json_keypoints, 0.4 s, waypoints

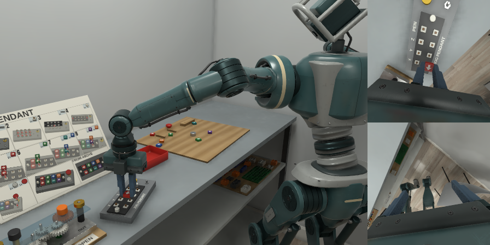R 358 -212 205, 0 0 -100, 0 -100 0, 110. L -124 713 71, 1 -1 -100, -39 -92 0, 20. Base. Camera -919 695 549, 93 -17 -33, -18 -98 0
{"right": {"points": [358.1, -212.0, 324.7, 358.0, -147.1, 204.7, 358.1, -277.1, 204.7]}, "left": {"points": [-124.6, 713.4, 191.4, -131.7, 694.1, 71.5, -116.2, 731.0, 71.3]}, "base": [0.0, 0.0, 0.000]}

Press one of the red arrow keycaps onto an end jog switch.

{"right": {"points": [358.2, -212.1, 324.7, 358.1, -147.2, 204.6, 358.2, -277.2, 204.7]}, "left": {"points": [-132.6, 721.1, 177.4, -137.0, 711.1, 57.5, -128.5, 729.5, 57.4]}, "base": [0.0, -0.1, 0.000]}
